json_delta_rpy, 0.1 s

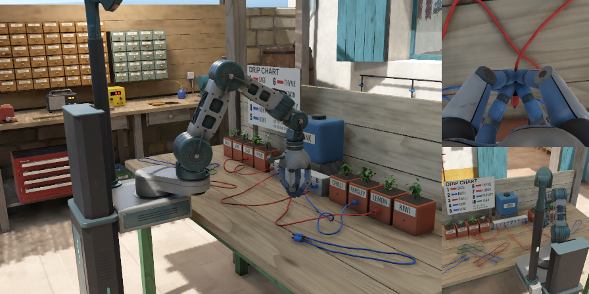R 496 -219 917, 1 1 -100, 77 63 1, 5, tips 0 -11 159, 11 0 159, 0 13 159, -12 0 159. Base. Camera -435 -1427 1466, 45 86 -24, 88 -48 -3

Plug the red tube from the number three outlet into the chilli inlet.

{"arm": {"position": {"x": 21.4, "y": -8.0, "z": -5.8}, "rotation": {"roll": 0.0, "pitch": 0.0, "yaw": 1.9}, "grip": 0.00}}
